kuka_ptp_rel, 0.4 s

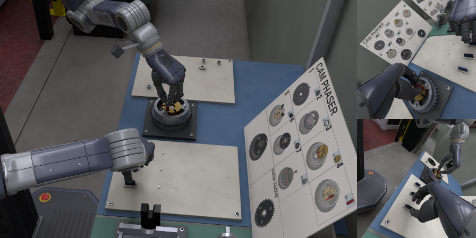R joints 76 59 -103 98 92 -68 -71, 370 -197 52, 0 0 -100, 0 100 0, 17, tips 15 31 125, 24 63 125, 6 63 125, -10 40 66, -21 39 60. L joints 47 27 -84 110 18 -72 17, 437 36 84, 4 -2 -100, -86 50 -4, 1, tips 15 -38 125, 24 -54 126, 6 -53 125, -10 -41 59, -21 -40 54. Torso joints 706. Base. Camera 487 -793 802, -1 73 -69, 100 6 4

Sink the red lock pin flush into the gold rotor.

R: GRIP(16.7)
L: PTP_REL {A1 0.19, A2 0.06, A3 0.28, A4 -0.37, A5 0.81, A6 0.24, A7 -0.36}
L: GRIP(0.4)
